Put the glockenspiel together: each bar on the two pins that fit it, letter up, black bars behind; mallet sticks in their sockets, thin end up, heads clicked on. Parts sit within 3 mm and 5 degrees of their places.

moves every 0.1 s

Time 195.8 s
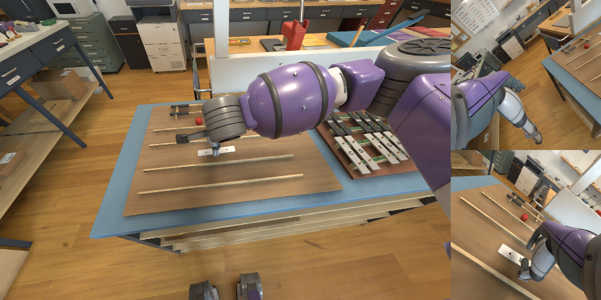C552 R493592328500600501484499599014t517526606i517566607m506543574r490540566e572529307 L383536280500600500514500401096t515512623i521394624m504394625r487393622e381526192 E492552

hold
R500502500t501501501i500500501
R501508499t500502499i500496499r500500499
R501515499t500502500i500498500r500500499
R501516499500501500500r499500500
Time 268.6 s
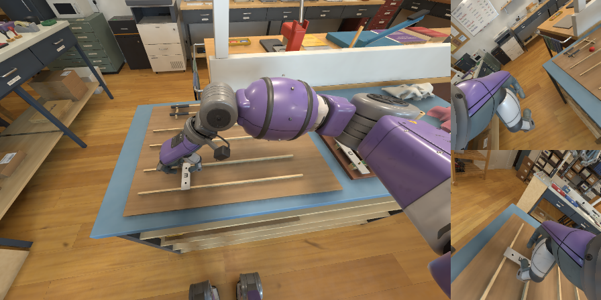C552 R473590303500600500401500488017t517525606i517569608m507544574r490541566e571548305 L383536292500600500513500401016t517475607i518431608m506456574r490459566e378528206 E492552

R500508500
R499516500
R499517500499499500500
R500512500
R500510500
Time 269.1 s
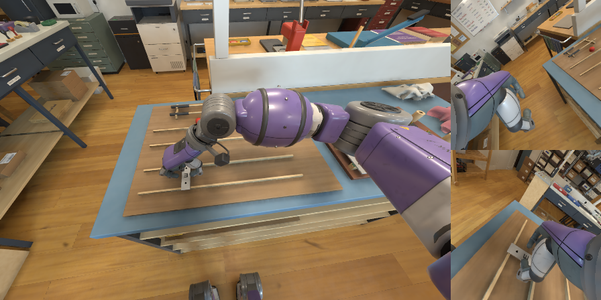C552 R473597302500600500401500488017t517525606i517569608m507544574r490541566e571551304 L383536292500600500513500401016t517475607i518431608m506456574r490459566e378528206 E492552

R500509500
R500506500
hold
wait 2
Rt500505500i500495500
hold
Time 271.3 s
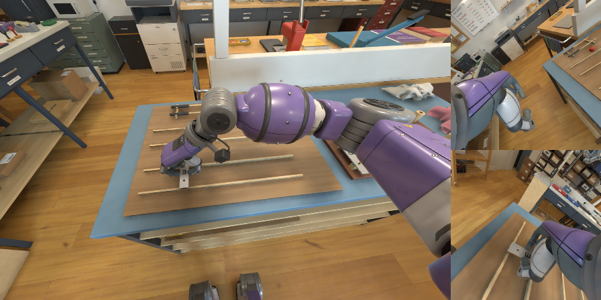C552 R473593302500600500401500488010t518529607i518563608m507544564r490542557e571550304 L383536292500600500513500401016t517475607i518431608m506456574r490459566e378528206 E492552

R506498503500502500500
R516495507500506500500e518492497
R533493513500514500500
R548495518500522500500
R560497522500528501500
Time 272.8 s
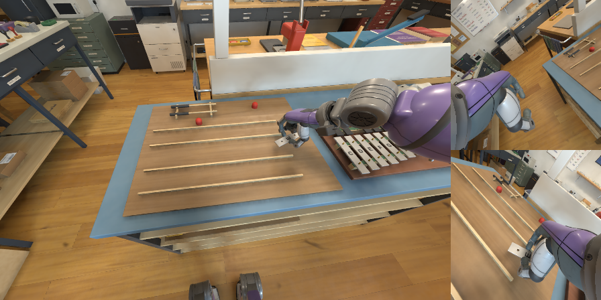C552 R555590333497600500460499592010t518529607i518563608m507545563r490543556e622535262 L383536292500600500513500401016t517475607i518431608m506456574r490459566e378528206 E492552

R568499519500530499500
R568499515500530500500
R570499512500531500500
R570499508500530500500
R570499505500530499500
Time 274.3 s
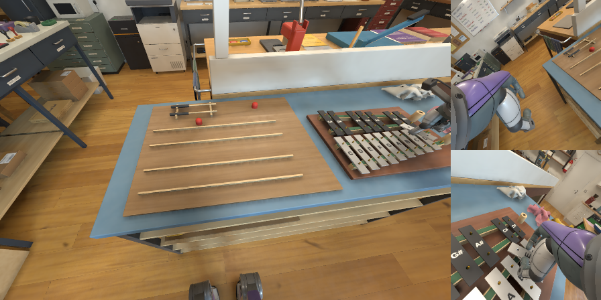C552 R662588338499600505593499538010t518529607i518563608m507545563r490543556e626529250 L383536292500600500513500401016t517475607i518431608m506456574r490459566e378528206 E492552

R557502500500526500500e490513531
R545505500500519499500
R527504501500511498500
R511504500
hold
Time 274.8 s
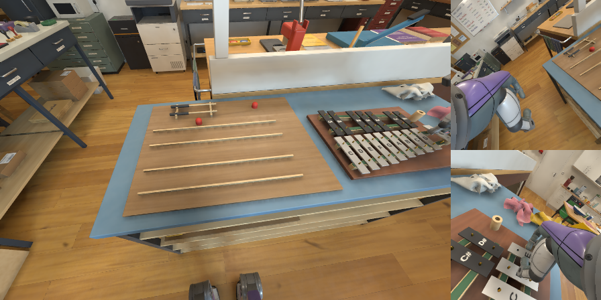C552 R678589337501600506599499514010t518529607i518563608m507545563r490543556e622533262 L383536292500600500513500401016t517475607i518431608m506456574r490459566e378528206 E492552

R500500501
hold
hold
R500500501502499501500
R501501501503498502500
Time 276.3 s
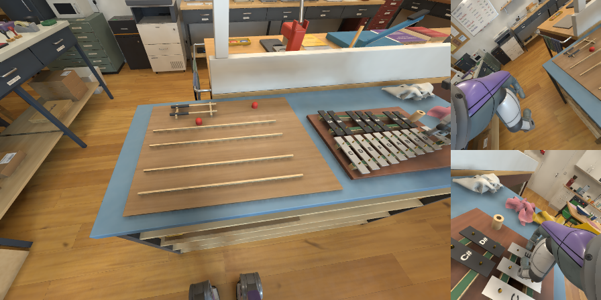C552 R678592338499600508599500516010t518529607i518563608m507545563r490543556e623534261 L383536292500600500513500401016t517475607i518431608m506456574r490459566e378528206 E492552

R500506500
R500504500
hold
hold
hold
E492495
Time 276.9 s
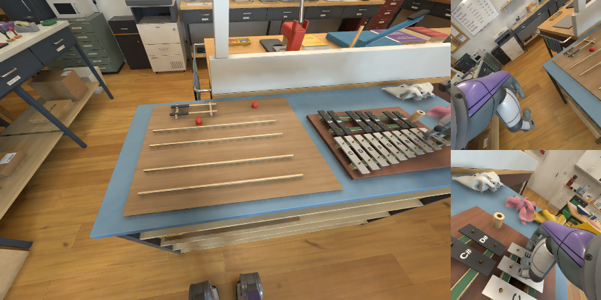C552 R678593338499600508599500516010t518529607i518563608m507545563r490543556e622534262 L383536292500600500513500401016t517475607i518431608m506456574r490459566e378528206 E492552

E470480
E444463
Rt499507497i502491496r500501499 E429452
E436457
hold
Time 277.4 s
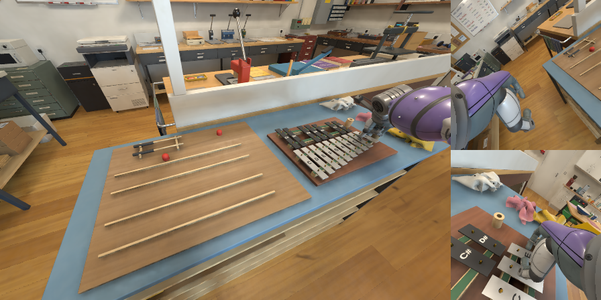C543 R648596375497600508592499539010t517529607i518563608m507545563r490543556e612537288 L372539259500600500536500407016t517475607i518431608m506456574r490459566e388531174 E478543

hold
hold
hold
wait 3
Rt500504498i501495498
R499499500t500501500i500499500
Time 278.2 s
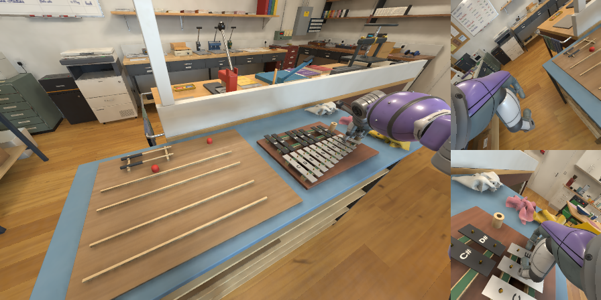C540 R637597385497600507589500546010t517529607i518563608m507545563r490543556e607538295 L370540250500600500543500410016t517475607i518431608m506456574r490459566e392532166 E474540

Rt500499500i500501500
R500497500t500498500i500502500
R500494500t500497500i500503500
R501490500t500497500i499504500m500499503r500499502
R501488500i499503499m500499507r500499505
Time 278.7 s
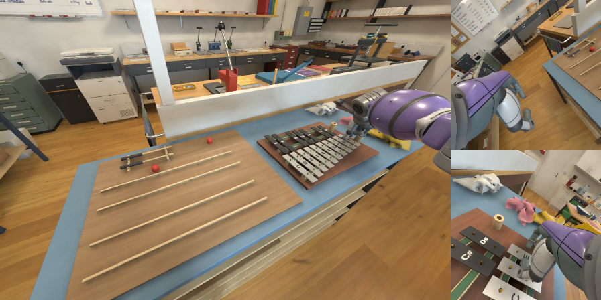C540 R637595385497600507589500546015t517526607i518567609m507545563r490543556e608538295 L370540250500600500543500410016t517475607i518431608m506456574r490459566e392532166 E474540

R498486499t500500499m500498507r500499505
R488485498500498500500m499500506r500499505
R475485496500496501500m499500505r500499505
R457490493501491502500r500499504
R442496491502487502500m500500502r500499503
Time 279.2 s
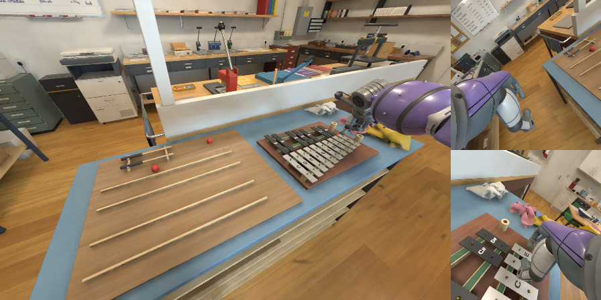C540 R627588383495600508586500551015t517526606i517568608m506543573r490541564e611535290 L370540250500600500543500410016t517475607i518431608m506456574r490459566e392532166 E474540

R433500490502485502500
R430501490501486503500
R429502489501485503500
R430503489501485503500
R430502490501485503500
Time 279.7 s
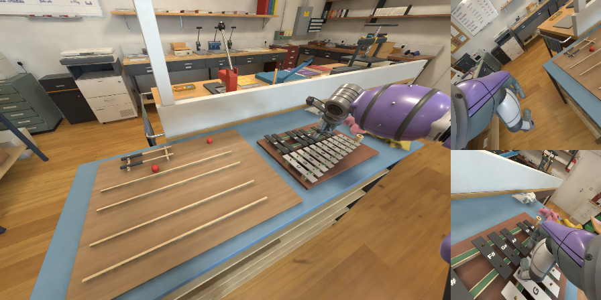C540 R593588378490599510570500571015t517526606i517568608m506544574r490540566e613533287 L370540250500600500543500410016t517475607i518431608m506456574r490459566e392532166 E474540

R428502490501485503500
R429502490501485503500e490506514
R431502490502486503500e488504516
R430501490502485503500e484507519
R431502490502485503500
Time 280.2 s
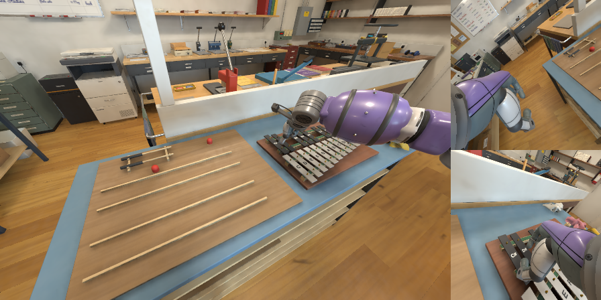C540 R556589373483598510549500587015t517526606i517568608m506544574r490540566e608537295 L370541250500600500543500410016t517475607i518431608m506456574r490459566e392532166 E474540

R430502489501485503500
R429501490501485503500
R430501490501485503500
R432501490501486503500
R431502490500486503500e463510524
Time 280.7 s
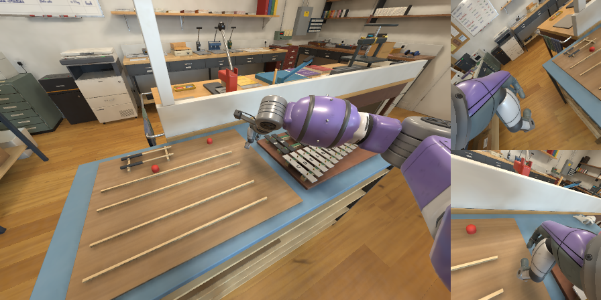C540 R524589368477597507528500596015t517526606i517568608m506544574r490540566e594544307 L370540250500600500543500410016t517475607i518431608m506456574r490459566e392532166 E474540

R431502490500486503500e460508523
R430501491500485504500e457509521
R429501490500485504500e456511518
R431500491500486503500e454508516
R430501490500485503500e452508513
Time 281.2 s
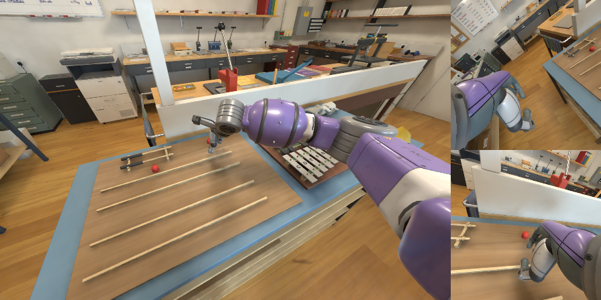C540 R484590363471596499500501600015t517526606i517568608m506544574r490540566e571549317 L370540250500600500543500410016t517475607i518431608m506456574r490459566e392532166 E474540

R430502490500485503500e450506510
R432501490500486504500e450505507
R431501490500486504500e448503504
R431501491500486504500e446503500
R432501491500486503500e445501496
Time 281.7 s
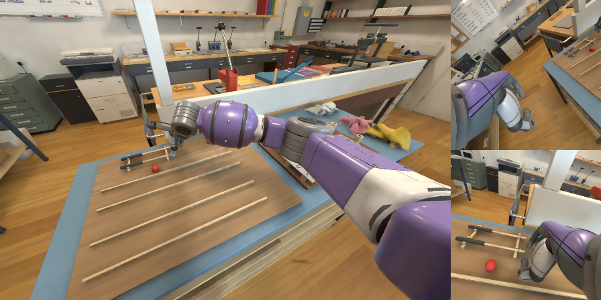C540 R448591357467594490474501597015t517526606i517568608m506544574r490540566e544551320 L370540250500600500543500410016t517475607i518431608m506456574r490459566e392532166 E474540

R436503492500486503500e446500493
R447506493501489503500e455501491
R461509495501492503500
R481507498
R493504500
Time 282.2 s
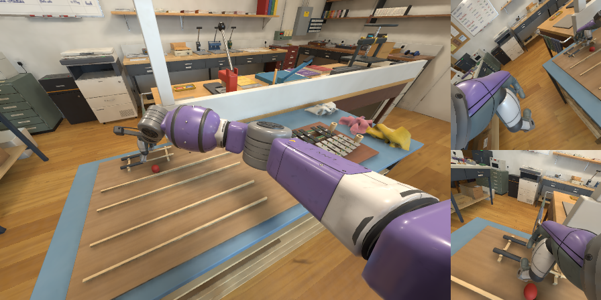C540 R425593354466593484458500591015t517526606i517568608m506544574r490540566e524551316 L370541250500600500543500410016t517475607i518431608m506456574r490459566e392532166 E474540

hold
hold
hold
hold
R501509500
R502518500
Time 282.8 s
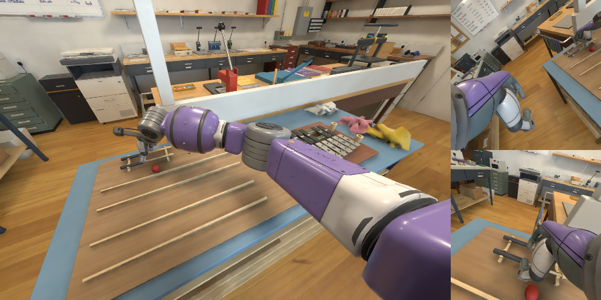C540 R424594354466593485458499591015t517526606i517568608m506544574r490540566e524552316 L370541250500600500543500410016t517475607i518431608m506456574r490459566e392532166 E474540

R502519500499500499500
R500514500
R500511499500500500500
R500510500
R500506501
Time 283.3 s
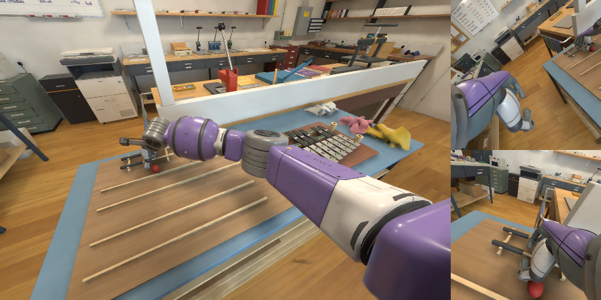C540 R425602354466593484458500591015t517526606i517568608m506544574r490540566e523556315 L370541250500600500543500410016t517475607i518431608m506456574r490459566e392532166 E474540

R500503500
hold
hold
Rt500503500i500497500
Rt500505500i500495500
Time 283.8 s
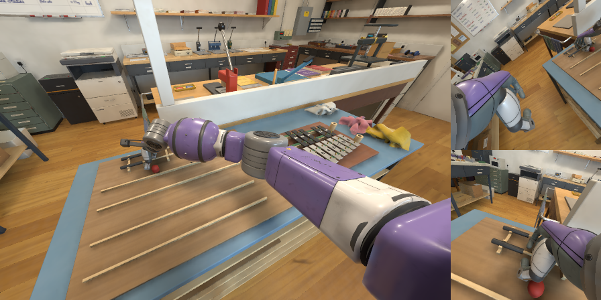C540 R425603354466593484458500591014t517527606i517568608m506544574r490540566e523556315 L370541250500600500543500410016t517475607i518431608m506456574r490459566e392532166 E474540

hold
Ri501495500
Ri501495500
Rt500501500i501495500
Rt500502500i500495500
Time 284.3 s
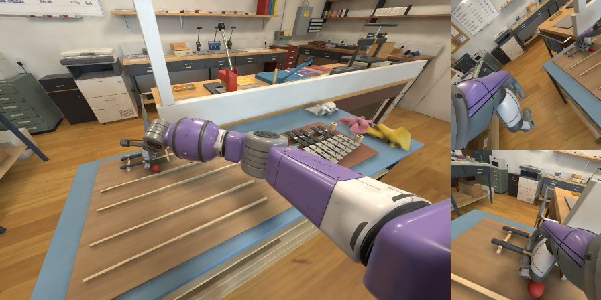C540 R425603354466593484458500591005t517532606i519559608m506543574r490540566e523556315 L370541250500600500543500410016t517475607i518431608m506456574r490459566e392532166 E474540

Rt500503500i500495500
Rt500503500i500495500
Rt500503500i501495499
Rt500503500i501495499
Rt500503500i500500499
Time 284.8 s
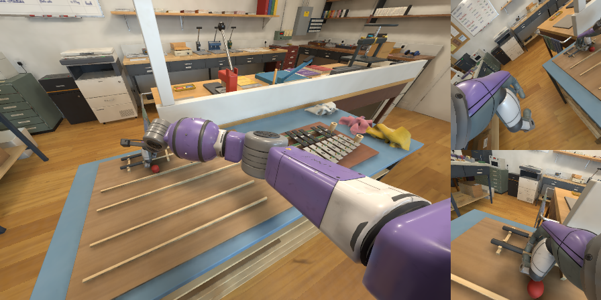C540 R425603354466593484458500591000t517536607i519554609m506543574r490540566e523556315 L370541250500600500543500410016t517475607i518431608m506456574r490459566e392532166 E474540

Rt500501500
Rt500501499i500497498
Rt500503497i501493497m500500497r500500497
Rt501505496i502491496
R500499500t501505497m500500497r500500497
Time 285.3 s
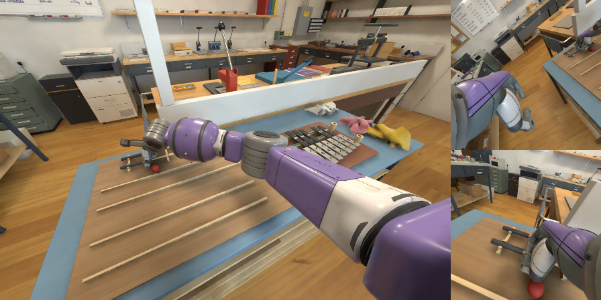C540 R425603354466593484458500591000t517537605i519553608m506544572r490541563e523556315 L370541250500600500543500410016t517475607i518431608m506456574r490459566e392532166 E474540

R500493500m500500497r500500497
R500487499t500505498m500500497
R500482500m500500497r500500497
R500482500i500494497m500500497r500500497
R500486500
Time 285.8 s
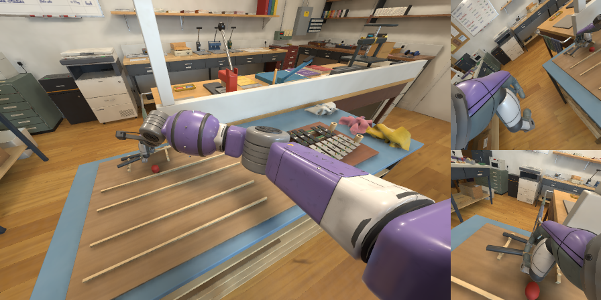C540 R425597354466593484458500591000t517537605i520552608m506544567r490541559e524554316 L370541250500600500543500410016t517475607i518431608m506456574r490459566e392532166 E474540

Rm500500497r500501498
hold
hold
Rt502506497m500501498r500501499 B500498497
B501492490
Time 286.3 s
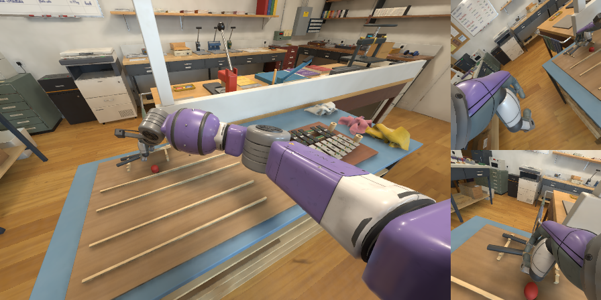C540 R425595354466593484458500591000t517537605i519552608m506544563r490542557e524553316 L370541250500600500543500410016t517475607i518431608m506456574r490459566e392532166 E474540

B502483480
B502475472
B502470467
B503470466
B503474470
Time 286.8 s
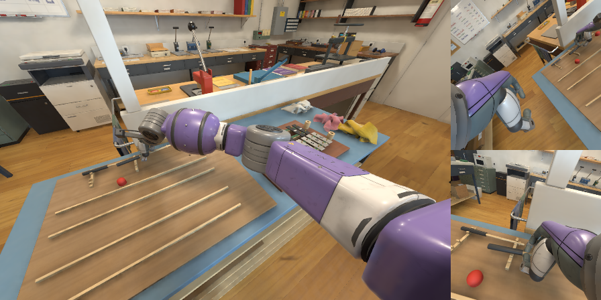C540 R425595354466593484458500591000t518537605i519552608m506545563r490542556e523553316 L370540250500600500543500410016t517475607i518431608m506456574r490459566e391532166 E474540

B502480478
B501489488
hold
hold
hold
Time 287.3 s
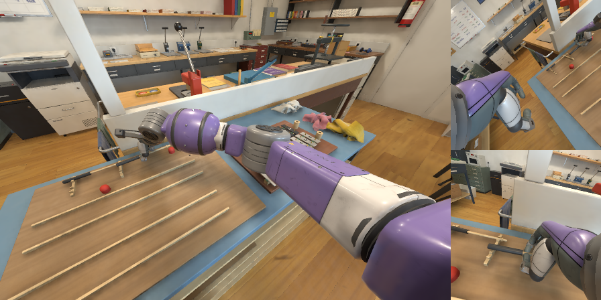C540 R425596354466593484458500591000t518537605i519552608m506545563r490542556e524553316 L370541250500600500543500410016t517475607i518431608m506456574r490459566e392532166 E474540

hold
hold
hold
hold
hold
hold
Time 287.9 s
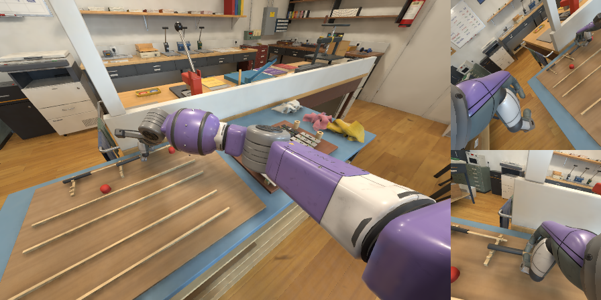C540 R425596354466593484458500591000t518537605i519552608m506545563r490542556e524553316 L370541250500600500543500410016t517475607i518431608m506456574r490459566e392532166 E474540

R508488503
R517478507501500499500
R535473514507497495500
R550479519513494491500
R560485523515493489500e550486511
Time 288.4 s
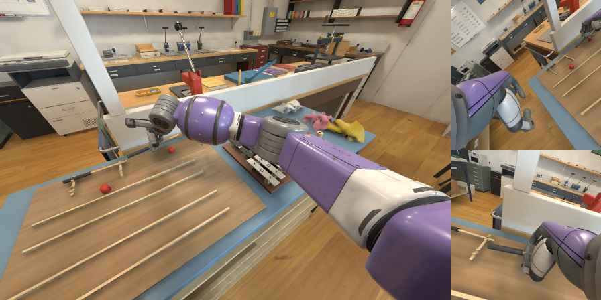C540 R435588358471595490456496590000t518537605i519552608m506545563r490542556e535549320 L370541250500600500543500410016t517475607i518431608m506456574r490459566e392532166 E474540

R562489524515494489500e551486507
R564491524514494489500e552488503
R564491524514494490500e551490499
R564492524514494490500e550490496
R565491525514494489500
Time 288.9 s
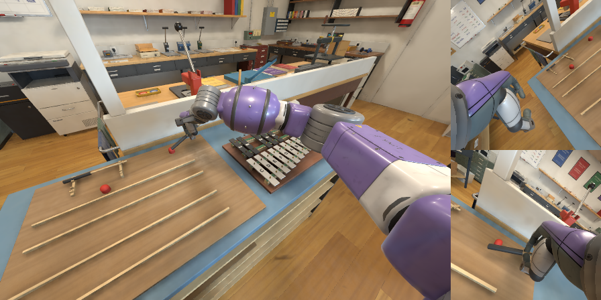C540 R470582372490598516443481580000t518537605i519552608m506545563r490542556e561543321 L370541250500600500543500410016t517475607i518431608m506456574r490459566e392532166 E474540

R564492525514494489500
R562490524514494490500
R564492525514494490500
R563492524513494490500e542490481
R565492525514494490500t501505498i501493495r499501499e539489480
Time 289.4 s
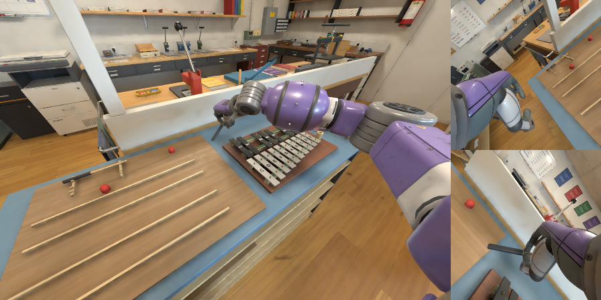C540 R500577384503593537432474569000t518537605i519552608m506545563r490542556e584539313 L370540250500600500543500410016t517475607i518431608m506456574r490459566e392532166 E474540

R564492524514494490500
R565493524514494490500
R564493524514494490500
R565493525514494490500
R565493525514494490500
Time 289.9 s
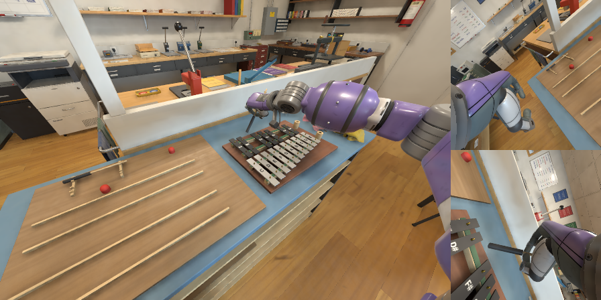C540 R537573399514578562420472553000t518537605i519552607m506545562r489543555e600536302 L370541250500600500543500410016t517475607i518431608m506456574r490459566e392532166 E474540

R566492525515494490500
R561493523514495490500
R550495519512496492500e508492493
R537496515509497494500e504493496
R529496512507497495500e501499499
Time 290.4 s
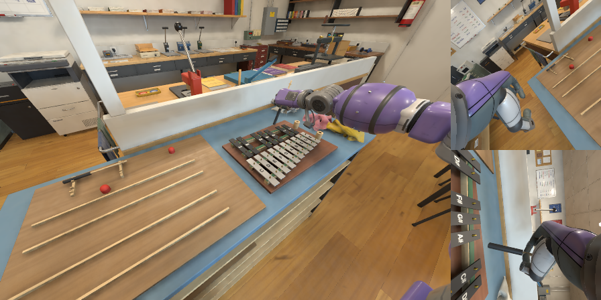C540 R565569410518560578412474540000t518537606i519552607m506545562r489543555e606533296 L370540250500600500543500410016t517475607i518431608m506456574r490459566e392532166 E474540

R528497511506498495500e501505498
R529497511507497495500e500511499
R530498512508497494500e499516500
R532500513509496493500
R532499513509496493500
